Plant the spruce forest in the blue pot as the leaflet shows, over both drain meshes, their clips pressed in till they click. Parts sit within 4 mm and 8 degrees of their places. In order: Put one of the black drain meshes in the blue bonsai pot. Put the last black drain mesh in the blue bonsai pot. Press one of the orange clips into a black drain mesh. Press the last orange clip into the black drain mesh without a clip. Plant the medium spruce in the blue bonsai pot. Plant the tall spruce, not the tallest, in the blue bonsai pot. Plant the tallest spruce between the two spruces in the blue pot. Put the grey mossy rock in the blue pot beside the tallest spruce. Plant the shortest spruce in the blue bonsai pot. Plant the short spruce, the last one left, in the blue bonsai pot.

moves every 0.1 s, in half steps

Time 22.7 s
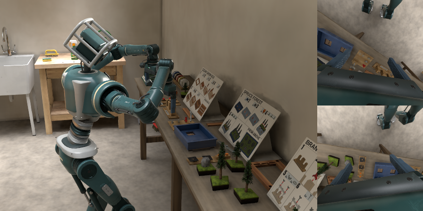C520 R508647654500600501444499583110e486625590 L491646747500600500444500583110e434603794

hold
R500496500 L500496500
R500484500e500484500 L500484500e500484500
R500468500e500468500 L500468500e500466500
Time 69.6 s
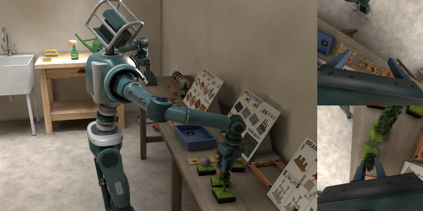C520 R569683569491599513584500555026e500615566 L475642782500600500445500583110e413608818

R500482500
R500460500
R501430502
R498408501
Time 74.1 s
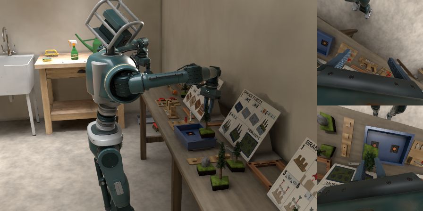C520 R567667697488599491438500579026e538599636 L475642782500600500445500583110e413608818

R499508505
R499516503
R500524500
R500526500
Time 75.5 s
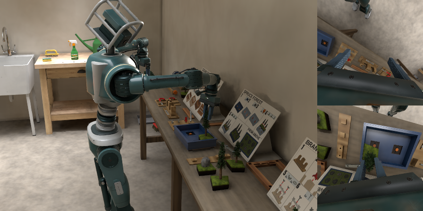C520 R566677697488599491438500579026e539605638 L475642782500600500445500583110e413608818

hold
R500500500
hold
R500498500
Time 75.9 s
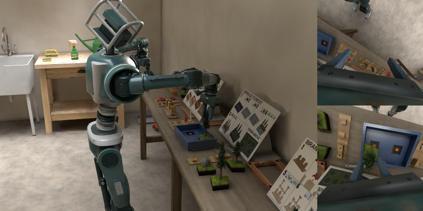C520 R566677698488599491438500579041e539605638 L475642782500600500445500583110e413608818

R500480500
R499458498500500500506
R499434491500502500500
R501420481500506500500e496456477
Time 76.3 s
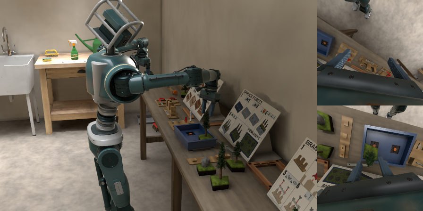C520 R566669697488599491439500579047e539601636 L475642782500600500445500583110e413608818

R500428453500512500500e494452455
R500446426498518501500e490466424
R501468402498524501500e487480408
R502484397500526500500e484488405
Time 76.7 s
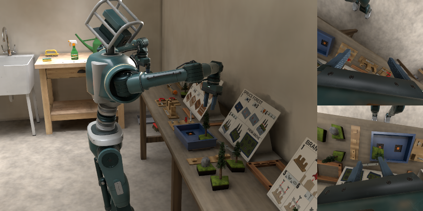C520 R566658686487599492447500585047e537593622 L475642782500600500445500583110e413608818

R501496395500526500500
R501500395500528500500
R504502396499530503500
R508502395499530503500
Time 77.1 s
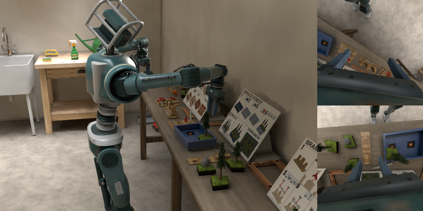C520 R567657661486599495467500595047e531594603 L475642782500600500445500583110e413608818

R511502396500532500500
R512504398500536500500e463506433
R512504398498538501500e459504438
R512504398498536501500e460508444
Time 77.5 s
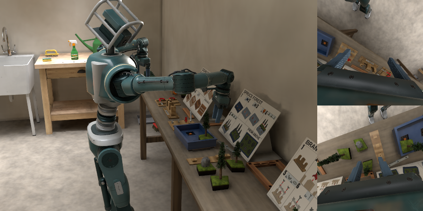C520 R569657639485599499492500600047e523595588 L475642782500600500445500583110e413608818

R509504397500536500500
R506504396500534500500
R504502396500534500500
R499500396498534501500
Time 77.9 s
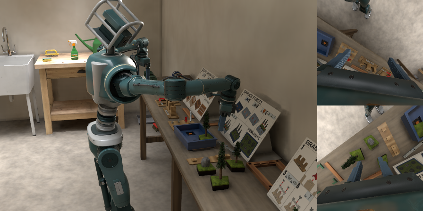C520 R570658620485599503515499599047e514599577 L475642782500600500445500583110e413608818

R497500400497532499500
R498502406499528498500
R497502428500522500500
R498502450500516500500
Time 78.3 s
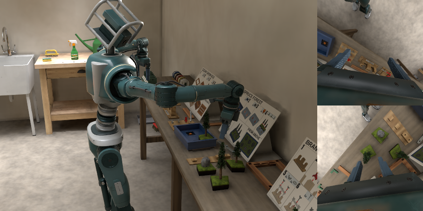C520 R569658598486599506538499593047e506602570 L475642782500600500445500583110e413608818

R501500474
R501500490
hold
hold
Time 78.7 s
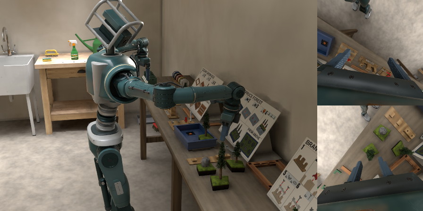C520 R570658594486599507541499591047e505603569 L475642782500600500445500583110e413608818

R498516501
R498534501e504496502
R500546500e503504501
R503548501e506508503
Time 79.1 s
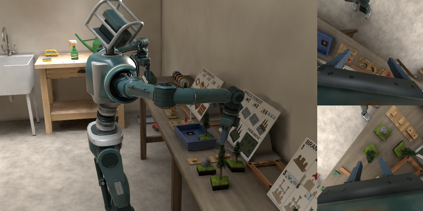C520 R569664594486599506541500591047e505603569 L475642782500600500445500583110e413608818

R500554500
R500550500500500500500
R500544500
R500536500
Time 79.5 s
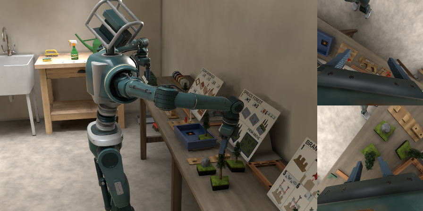C520 R569675594486599506541500591047e507605570 L475642782500600500445500583110e413608818

R500520500
hold
hold
R500500500500500500460
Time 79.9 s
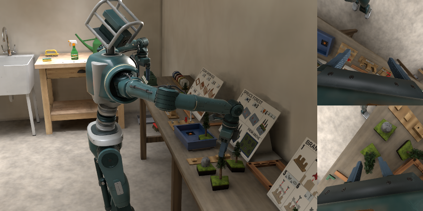C520 R569677594486599506541500591047e507606570 L475642782500600500445500583110e413608818

R500500500500500500460
R500500500500500500460
R500500500500500500466
hold
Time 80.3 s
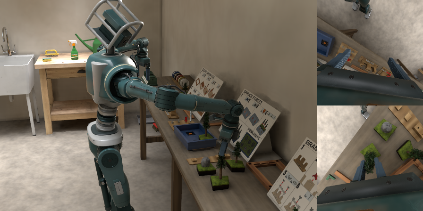C520 R569677594486599506541500591025e507606570 L475642782500600500445500583110e413608818

hold
R500496500
R500480500
R499458503
R499430510500502500500
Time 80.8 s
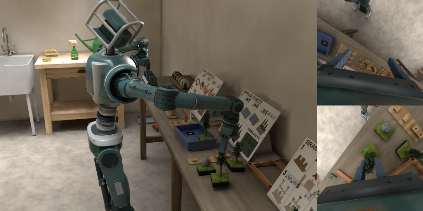C520 R569672594486599506541500591025e506605569 L475642782500600500445500583110e413608818

R496410521500506500500
R489408544500510500500
R484420567500516500500
R478442589500520500500e508474509
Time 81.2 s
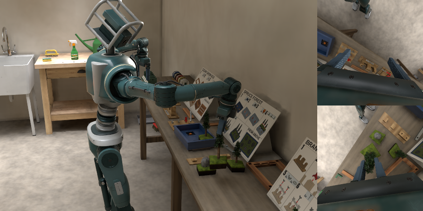C520 R567654605486599507549500587025e506601569 L475642782500600500445500583110e413608818

R475464603500524500500
R473486611500526500500
R471502612500528500500
R471508612500528500500
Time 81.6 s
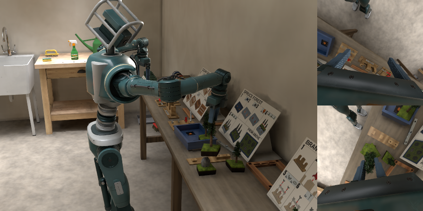C520 R562652625488599509563500578025e510598573 L475642782500600500445500583110e413608818

R468510612500528500500e534482534
R467508610500526500500e534476538
R464506609500526500500
R463506610500528500500
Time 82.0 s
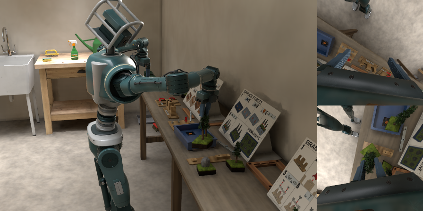C520 R554654652491599511578500562025e518593581 L475642782500600500445500583110e413608818

R459504608501528502500
R455504605502526499500
R455502605502526499500e536472569
R459502608500526500500
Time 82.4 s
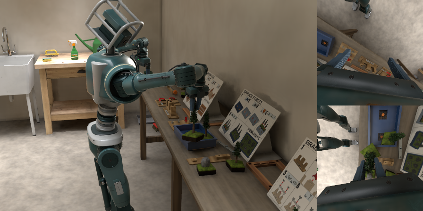C520 R545655675493599514589500546025e526589594 L475642782500600500445500583110e413608818

R466500608500528500500
R480504612500530500500
R494506612500532500500
R511508614500534500500e523490610
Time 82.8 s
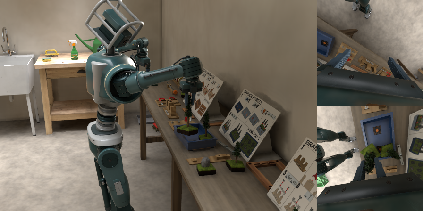C520 R542656699496599514597501526025e533586615 L475642782500600500445500583110e413608818

R528508611502536499500e514494610
R542512607502536499500
R550512601501534497500
R550510589501530497500
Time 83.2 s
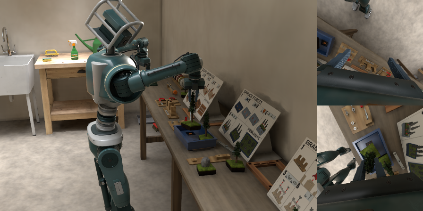C520 R550659721500599515600500501025e535587638 L475642782500600500445500583110e413608818

R545508576502526499500
R534506554502520499500
R526504536499514498500
R515500517
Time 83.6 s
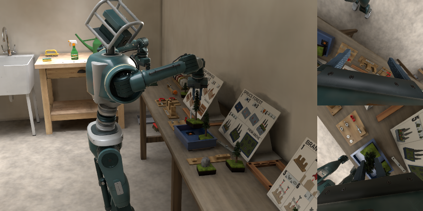C520 R556660731502599515599500488025e534591652 L475642782500600500445500583110e413608818

hold
R502498499
hold
hold
R502502503
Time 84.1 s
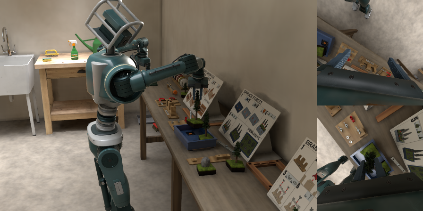C520 R556660731502599515599500488025e534591653 L475642782500600500445500583110e413608818

R503506505
R502514503
R501518502
R500524500
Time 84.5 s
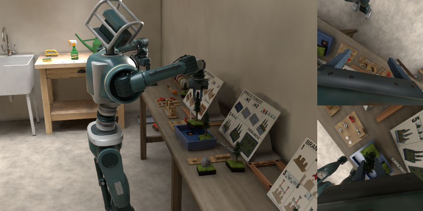C520 R557663732502599515599500488025e534593654 L475642782500600500445500583110e413608818

R499528498
R499528498
R500526500
R500520500
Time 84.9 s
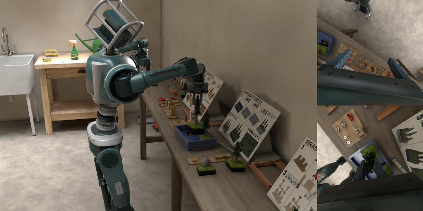C520 R557669732502599515599500488025e535596654 L475642782500600500445500583110e413608818

R500514500
R500506500
hold
hold
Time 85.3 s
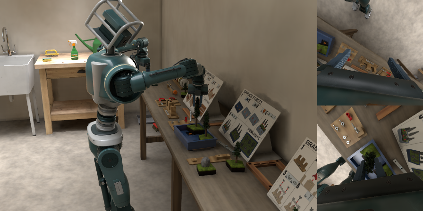C520 R557671732502599515599500488025e535597654 L475642782500600500445500583110e413608818

R500504500501500502515
hold
hold
hold
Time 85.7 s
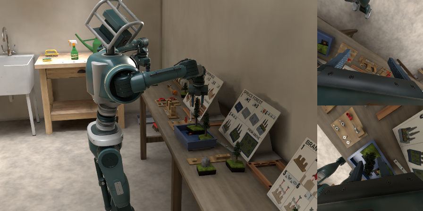C520 R557671732501599515599500488040e535597654 L475642782500600500445500583110e413608818

R500496500
R500480500
R500458500500500500505
R502434496
